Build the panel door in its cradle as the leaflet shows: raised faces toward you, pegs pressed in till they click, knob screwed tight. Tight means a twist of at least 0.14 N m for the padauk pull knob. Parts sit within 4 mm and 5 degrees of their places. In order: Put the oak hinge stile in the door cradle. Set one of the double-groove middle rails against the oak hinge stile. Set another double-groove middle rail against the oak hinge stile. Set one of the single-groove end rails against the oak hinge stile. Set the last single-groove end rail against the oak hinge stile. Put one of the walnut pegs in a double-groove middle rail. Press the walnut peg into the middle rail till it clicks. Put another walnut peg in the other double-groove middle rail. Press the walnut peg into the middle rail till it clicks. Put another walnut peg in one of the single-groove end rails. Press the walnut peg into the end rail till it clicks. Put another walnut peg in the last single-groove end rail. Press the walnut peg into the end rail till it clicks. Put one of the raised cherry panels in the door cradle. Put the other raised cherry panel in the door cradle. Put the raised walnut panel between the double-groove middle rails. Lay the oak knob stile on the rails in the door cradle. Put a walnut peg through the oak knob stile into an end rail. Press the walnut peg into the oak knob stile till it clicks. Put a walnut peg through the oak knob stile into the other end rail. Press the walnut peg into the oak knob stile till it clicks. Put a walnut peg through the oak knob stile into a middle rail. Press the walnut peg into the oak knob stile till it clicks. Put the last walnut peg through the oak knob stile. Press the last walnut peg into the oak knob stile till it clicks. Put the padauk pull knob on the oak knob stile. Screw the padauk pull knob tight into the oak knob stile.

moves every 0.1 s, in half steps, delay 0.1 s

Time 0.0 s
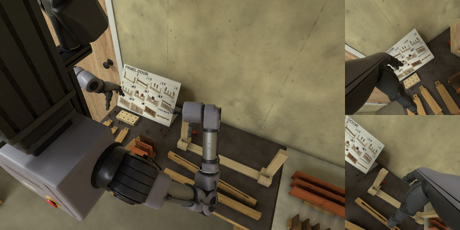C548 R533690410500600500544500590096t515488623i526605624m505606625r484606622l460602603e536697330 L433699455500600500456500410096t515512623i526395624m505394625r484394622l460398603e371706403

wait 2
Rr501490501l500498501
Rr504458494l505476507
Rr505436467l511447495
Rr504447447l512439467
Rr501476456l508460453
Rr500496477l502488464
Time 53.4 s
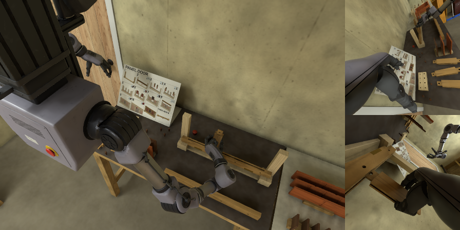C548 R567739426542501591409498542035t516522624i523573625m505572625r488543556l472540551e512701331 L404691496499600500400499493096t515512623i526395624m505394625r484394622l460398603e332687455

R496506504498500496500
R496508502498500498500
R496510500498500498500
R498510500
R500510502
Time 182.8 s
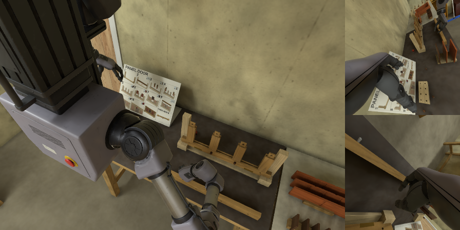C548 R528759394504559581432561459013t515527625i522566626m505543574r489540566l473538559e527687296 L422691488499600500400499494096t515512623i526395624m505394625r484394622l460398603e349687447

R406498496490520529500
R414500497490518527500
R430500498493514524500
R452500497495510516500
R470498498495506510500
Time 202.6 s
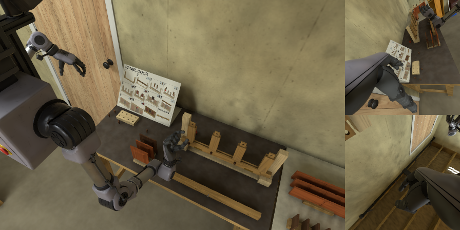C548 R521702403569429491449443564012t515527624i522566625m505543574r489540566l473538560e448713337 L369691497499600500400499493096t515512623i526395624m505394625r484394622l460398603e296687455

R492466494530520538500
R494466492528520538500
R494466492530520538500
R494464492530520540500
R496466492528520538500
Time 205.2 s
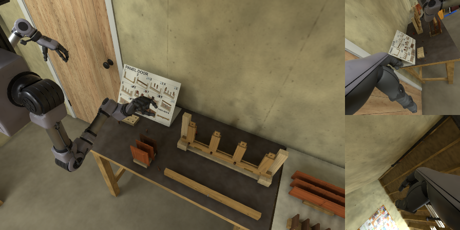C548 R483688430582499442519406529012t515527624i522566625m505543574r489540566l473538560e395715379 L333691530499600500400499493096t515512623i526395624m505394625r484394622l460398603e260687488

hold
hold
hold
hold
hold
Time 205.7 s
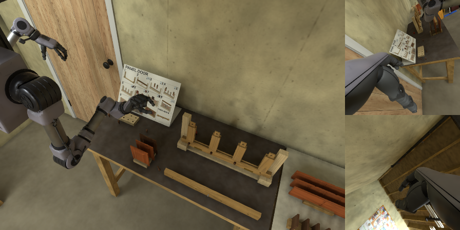C548 R481688432582498442519406529012t515527624i522566625m505543574r489540566l473538560e392715382 L331691532499600500400499493096t515512623i526395624m505394625r484394622l460398603e258687491

hold
R500508504502502504500
R499516510504504508500
R497532520509506517500
R496546528513508525500
R496558536514512533500
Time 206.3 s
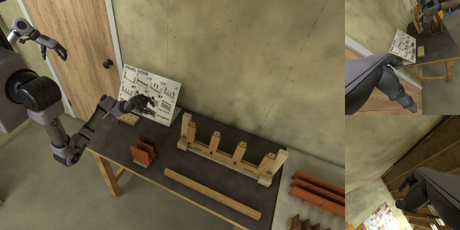C548 R481692434580506440526407525012t515527624i522566625m505543574r489540566l473538560e391715386 L331691532499600500400499493096t515512623i526395624m505394625r484394622l460398603e258687491

R496566540516514537500
R496572542516514539500
R498572542516512541500
R498570540514512541500
R498568538514512541500
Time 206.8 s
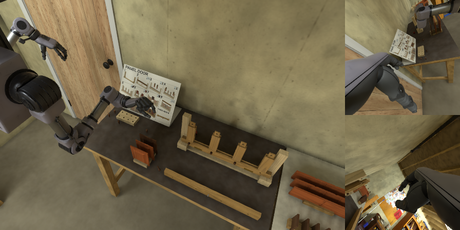C548 R479712445564540435558419508012t515527624i522566625m505543574r489540566l473538560e392715401 L331691532499600500400499493096t515512623i526395624m505394625r484394622l460398603e258687491

R498568538514510541500
R498570538512508541500
R496568536512508539500
R494572536510506537500
R488574537508504531500
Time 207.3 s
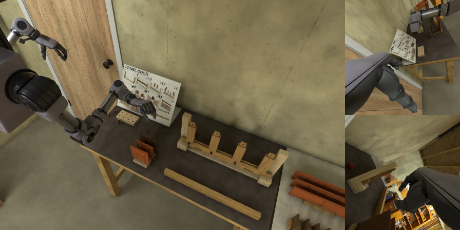C548 R478732455538566436583445493012t515527624i522566625m505543574r489540566l473538560e403712412 L331691532499600500400499493096t515512623i526395624m505394625r484394622l460398603e258687491

R478582539508504527500
R474584539507504520500
R470584536505502516500
R472572532503500512500
R474562529503500510500
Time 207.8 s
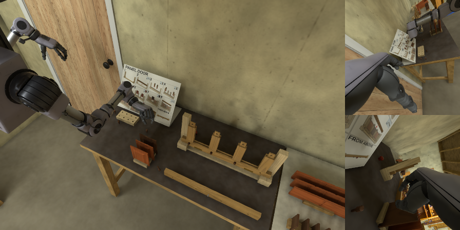C548 R471755465520576438593465487012t515527624i522566625m505543574r489540566l473538560e408708422 L331691532499600500400499493096t515512623i526395624m505394625r484394622l460398603e258687491

R485540519504500506500
R491524510504500504500
R496512504
hold
hold
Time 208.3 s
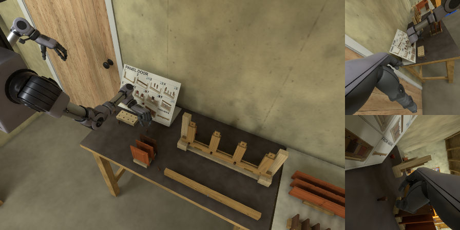C548 R467765470516578440595471486012t515527624i522566625m505543574r489540566l473538560e409705428 L331691532499600500400499493096t515512623i526395624m505394625r484394622l460398603e258687491

hold
R502508500
R502516500
R502526500498500502500
R504536500
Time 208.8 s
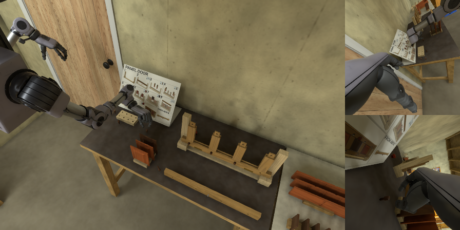C548 R467768470515578440595471486012t515527624i522566625m505543574r489540566l473538560e410704429 L331691532499600500400499493096t515512623i526395624m505394625r484394622l460398603e258687491

R504538500
R500532500502502500500
R498524500
R500514502
hold
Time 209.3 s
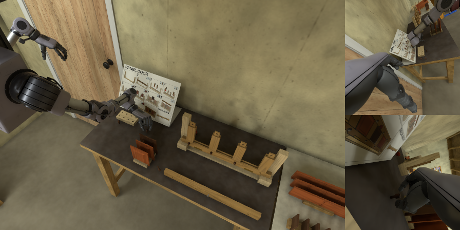C548 R468776470514578439595471486012t515527624i522566625m505543574r489540566l473538560e415699437 L331691532499600500400499493096t515512623i526395624m505394625r484394622l460398603e258687491

hold
Rt500502500i500499500
Rt500505500i499496500
Rt500505500
Rt500505500i499496500
Rt500504500i499496500
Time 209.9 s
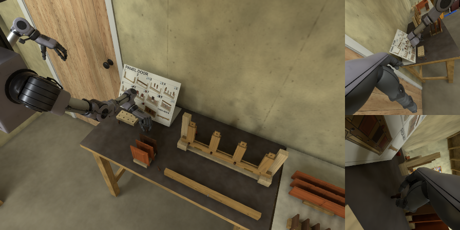C548 R467776470514578440595471486007t515531624i522563625m505543574r489540566l473538560e415699437 L331691532499600500400499493096t515512623i526395624m505394625r484394622l460398603e258687491

Rt500504500i499496500
Rt500504500i499495500
Rt500501500i500498500
Rt501504498i500496498m500500499r500500499l500500499
Rt501506498i500495498m500500497r500500497l500500497
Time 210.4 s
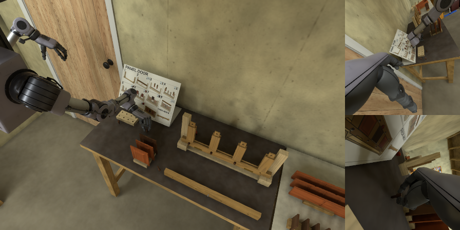C548 R468776470514578440595471486002t515534625i521559626m505543574r489540566l473538560e415699437 L331691532499600500400499493096t515512623i526395624m505394625r484394622l460398603e258687491

Rt501507498i499494498
Rm500500497r500500497
Rm500500497r500500497l500500498
Rm500500497l500500498
Rm500500497r500500497
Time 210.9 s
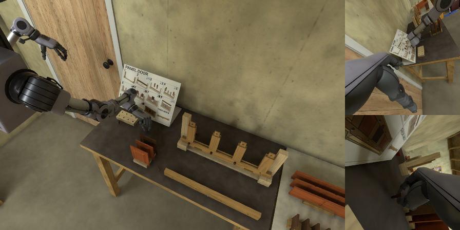C548 R467776470514578440595471486000t514535624i521558625m505544570r489540562l473538556e415699437 L331691532499600500400499493096t515512623i526395624m505394625r484394622l460398603e258687491

Rt502508498i500492498m500500497r500501498l500501498
R500492500t502512497i499488496r500501498
R500484500t502513496i499487495m500500497r500501498l500501498
R502472498502500498500t502514496i499487495r500501498l500501498
R508460494506500496500m500501498r500501498
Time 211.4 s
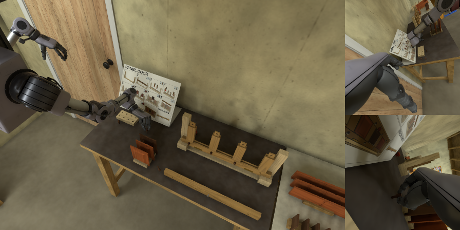C548 R467775470514578440595472486000t514536624i521557626m505544566r488541559l473539553e414700435 L331691532499600500400499493096t515512623i526395624m505394625r484394622l460398603e258687491

R519458485516502495500t504514496m500501498r500501498
R529462476527502492500l500501499
R542470466535504488500
R550476461543506487500
R557480457547508485500
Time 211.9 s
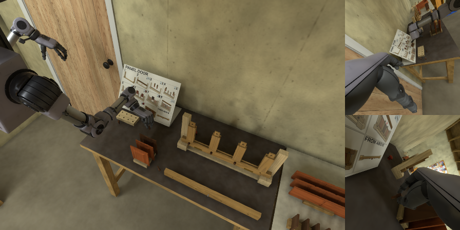C548 R474765466519588456593469478000t513536624i521557626m505545563r488543556l472540551e412709417 L330691532499600500400499493096t515512623i526395624m505394625r484394622l460398603e258687491

R557480455547508485500
R559478451547506485500
R561476448545506485500
R559478451539506486500
R553480457533504490500
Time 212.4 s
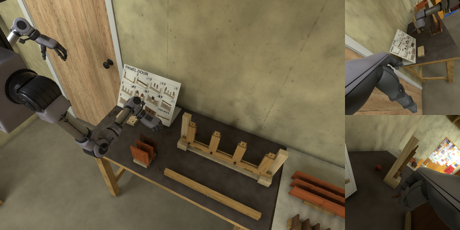C548 R490759455531595495586470458000t514536624i521557626m505545563r488543556l472540551e424711390 L331691532499600500400499493096t515512623i526395624m505394625r484394622l460398603e258687491

R536486470522502493500
R523490479514502497500
hold
R504498498
hold
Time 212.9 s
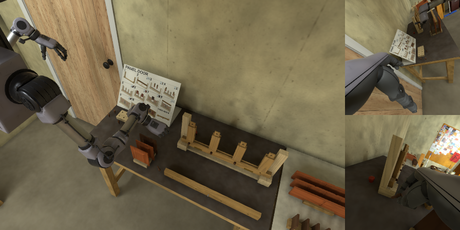C548 R499756448536592512583474451000t514536624i521557626m505545563r488543556l472540551e433706377 L331691532499600500400499493096t515512623i526395624m505394625r484394622l460398603e258687491

hold
hold
hold
Rt505514496i499487495 B500497500
B499491500
B497481500
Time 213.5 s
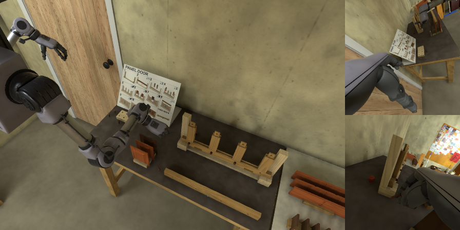C548 R500756447536593512583474451000t514536625i521557626m505545563r488543556l472540551e434706376 L332691532499600500400499493096t515512623i526395624m505394625r484394622l460398603e259687490

B495471500
B494463500
B493456500
B492447500
B491441500
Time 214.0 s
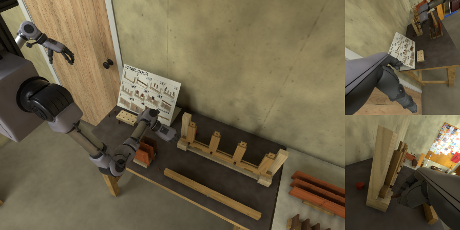C548 R515756437536593512583474451000t515536625i521557626m505545563r488543556l472540551e447706368 L347691521499600500400499493096t515512623i526395624m505394625r484394622l460398603e272687481

B491438500
B491435501
B490434500
B490433500
B490434500
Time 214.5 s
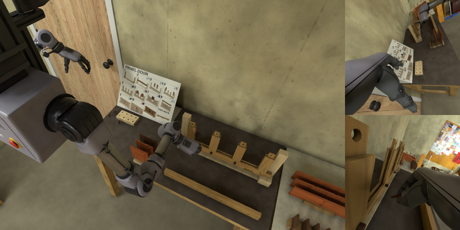C548 R545756417536593512583474451000t515536625i521557626m505545563r488543556l472540551e476706348 L376691501499600500400499493096t515512623i526395624m505394625r484394622l460398603e301687461

B491438500
B491442500
B492445500
B493453500
B494460501
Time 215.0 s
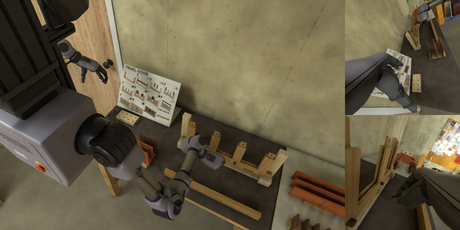C548 R572756398536593512583474451000t515536625i521557626m505545563r488543556l472540551e504706328 L404691482499600500400499493096t515512623i526395624m505394625r484394622l460398603e329687442

B495470500
R496502502 B497478500
B498487500
hold
hold
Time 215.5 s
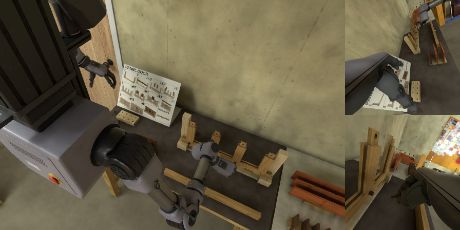C548 R583756390536592512583474451000t515536625i521557626m505545563r488543556l472540551e517706320 L415691474499600500400499493096t515512623i526395624m505394625r484394622l460398603e342687433

hold
hold
hold
hold
R506502498504500498500
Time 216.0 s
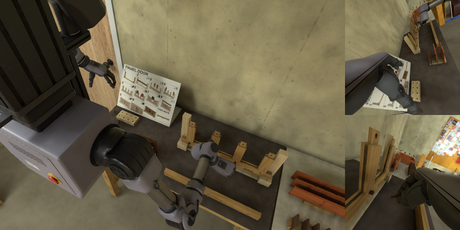C548 R582756390536593512583474451000t515536625i521557626m505545563r488543556l472540551e517706320 L414691474499600500400499493096t515512623i526395624m505394625r484394622l460398603e342687433

R514506495510502497500
R529512490518504493500
R541516486527504492500
R553520483535504488500
R561522482539506486500
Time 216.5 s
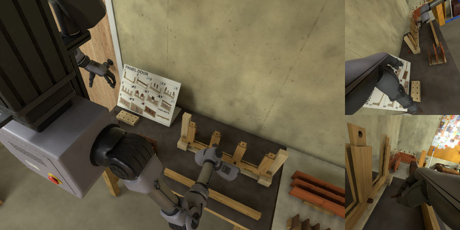C548 R592759388543585529580479444000t515536625i521557626m505545563r488543556l472540551e521703315 L414691474499600500400499493096t515512623i526395624m505394625r484394622l460398603e342687433

R565524480539506488500
R571524480539504488500
R575524478537504488500
R575524480535506488500
R569522488529504490500
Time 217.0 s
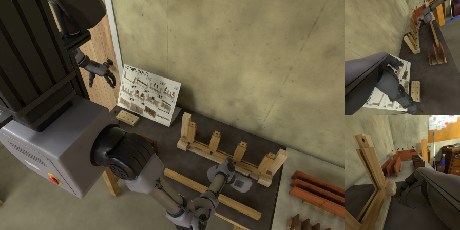C548 R610765384553568551575490435000t515536625i521557626m505545563r488543556l472540551e525700314 L414691474499600500400499493096t515512623i526395624m505394625r484394622l460398603e342687433

R556518497520502493500
R540514506512502497500
R525510516506502498500
R513506515
R505502510
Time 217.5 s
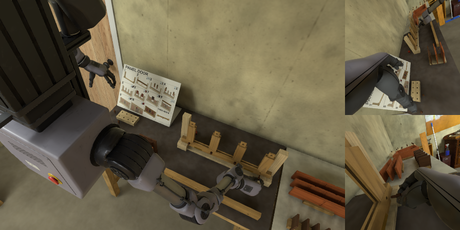C548 R622769385557557559574496432000t515536625i521557626m505545563r488543556l472540551e529700323 L414691474499600500400499493096t515512623i526395624m505394625r484394622l460398603e342687433

hold
R500500502
hold
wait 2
R502500502
R504500504500502500500
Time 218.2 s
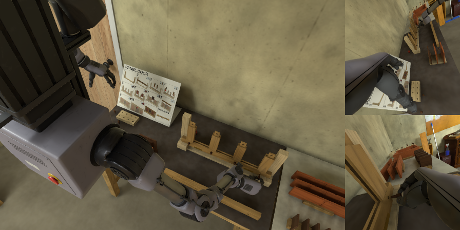C548 R622769386557557559574496432000t515536625i521557626m505545563r488543556l472540551e529700325 L414691474499600500400499493096t515512623i526395624m505394625r484394622l460398603e342687433

R504498506
R504498506
R504500506
R504500506
R502500506
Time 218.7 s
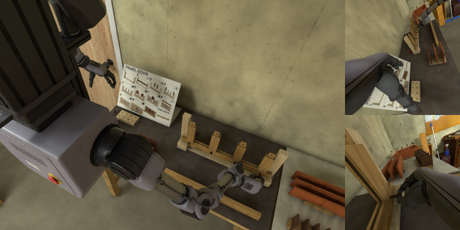C548 R623769387558557558573496432000t515536625i521557626m505545563r488543556l472540551e529700328 L414691474499600500400499493096t515512623i526395624m505394625r484394622l460398603e342687433

R502500504
R502500504
R502500506
R504500506
R504500506
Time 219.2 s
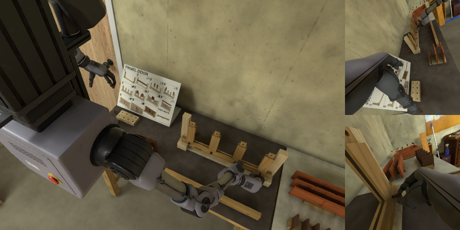C548 R624769389558557558573496432000t515536625i521557626m505545563r488543556l472540551e529699329 L414691474499600500400499493096t515512623i526395624m505394625r484394622l460398603e342687433

R504500506
R500500500
hold
hold
R500500500
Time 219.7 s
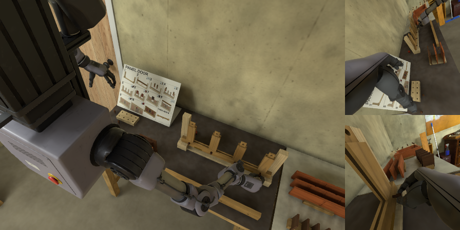C548 R624769389558557558573496432000t514536625i521557626m505545563r488543556l472540551e529699330 L414691474499600500400499493096t515512623i526395624m505394625r484394622l460398603e342687433

hold
hold
R502500504498500500500t504517493i499486494
R504500508t505520492i499483493
R503498510
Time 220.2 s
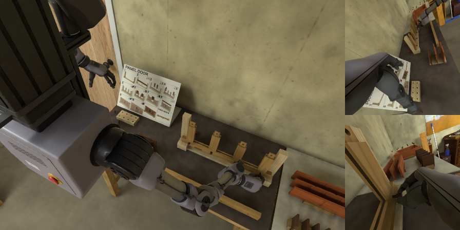C548 R624769389558557558573496432000t514536625i521557626m505545563r488543556l472540551e529699330 L414691474499600500400499493096t515512623i526395624m505394625r484394622l460398603e342687433

R505498512500500500500t504514495i499486495
R503498510t501504499i499495498
R502498504t500499500i500500499
R500500498t500499500i500500499
R498500496t501499500i500501500
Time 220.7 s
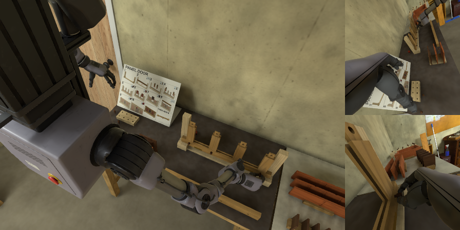C548 R625769391558558558573495432000t514536624i521559626m505545563r488543556l472540551e530699332 L414691474499600500400499493096t515512623i526395624m505394625r484394622l460398603e342687433

R494498492t501499500
R493498488t500497500i500502500
R493500484t500496500i500503500
R491498483t501502500i500498500m500499511r500497510l501497508
R491498483502500500500t501505500i500495500
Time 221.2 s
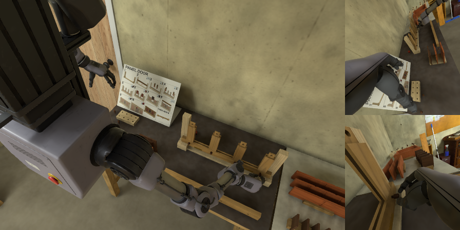C548 R623768388558558558573495432005t514533624i522561626m505545563r488543556l472540551e529700328 L414691474499600500400499493096t515512623i526395624m505394625r484394622l460398603e342687433

R495498488
Rt500505500i499494500
R502500502t500504500i499495500m500500501
R504502508t500504500i499494500
R505500512t500501499
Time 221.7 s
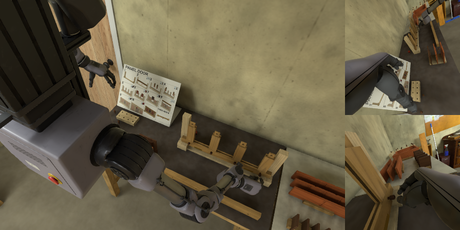C548 R622768386558557558573496432000t515540624i521554626m505543574r489540566l473537559e529700325 L414691474499600500400499493096t515512623i526395624m505394625r484394622l460398603e342687433

R507498512t501507498i500492497m500500499r500501499l500501500
R507500510t502513495i499486494m500500497r500500497l500501498
R505500512t502520493i498481491l500500497
R505500516t502513496i499487495m500500497r500500497l500500497
R507500520t502506498i500493497m500500497r500500497l500500498
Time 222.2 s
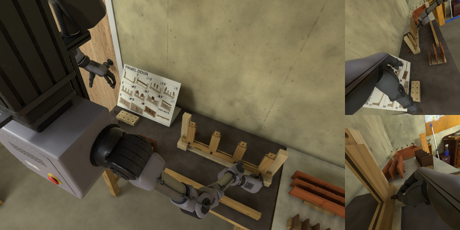C548 R624768388558557558573496431000t514543624i521550625m505543572r489540564l473538558e529699328 L414691474499600500400499493096t515512623i526395624m505394625r484394622l460398603e342687433

R509498525t503506498i499492497m500500497l500501498
R508498529t503506498i500493497r500501498
R510498531
R510498533r500501500
Rl500500501
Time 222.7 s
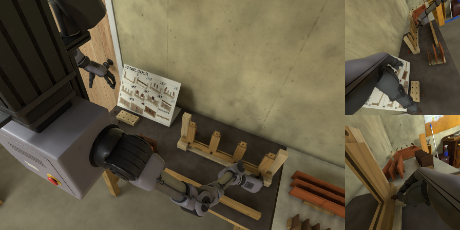C548 R624769388558558557572495431000t512543624i521550625m505543568r488541560l473538555e530699331 L414692474499600500400499493096t515512623i526395624m505394625r484394622l460398603e342687433

Rr500500501
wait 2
R510496537
R512496539
R513496543
R513496547
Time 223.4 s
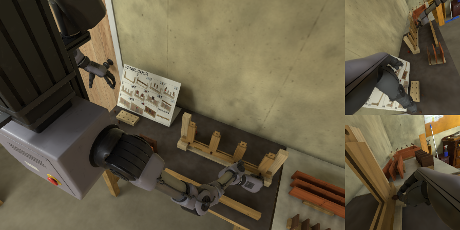C548 R625769390558558557572495431000t511546623i521552626m505543568r489541561l473538556e530699333 L414692474499600500400499493096t515512623i526395624m505394625r484394622l460398603e342687433

R502498508500500500500
R498496504502498500500
Rt505503499i499487495l500500499
Rt505505499i499486495m500500499r500500499
Rt505506498i499485494 L500500502
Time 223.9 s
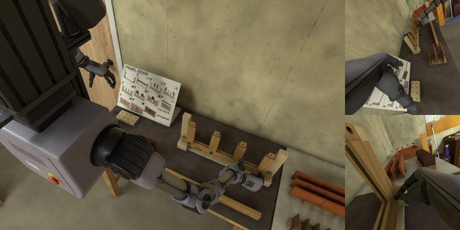C548 R625768390558558557573495431000t511548622i521553626m505543568r489541561l473538555e530699332 L414691474499600500400499493096t515512623i526395624m505394625r484394622l460398603e342687433

Rt505507498i499484494m500501498r500501498l500501499
Rt505508497i499483493r500501498l500501498
R496498506
R492498502t505510496i498481492m500500498r500500498
R486496493502498498500t505507497i499485493m500500499r500500499
R479492483502496494500t504500500i499493497m500499503r500499503l500499503
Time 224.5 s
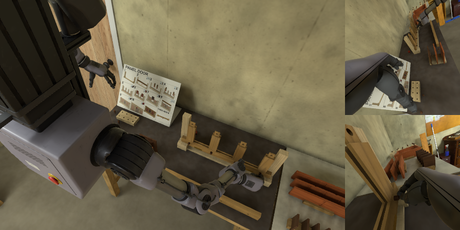C548 R625768390558557558573496431000t511549622i521551626m505544565r488542558l472539553e530699329 L414691474499600500400499493096t515512623i526395624m505394625r484394622l460398603e342687433

R475478480501494490500t504493502i500502500m500500506r500498507l500498506
R475458486499488484500t504488502i501510501m500500506r500498507
R474440500501484476500t503486502i501511501m500500506r500499505l500499504
R469428514502480470500t502486501i501511500
R469418522502478466500
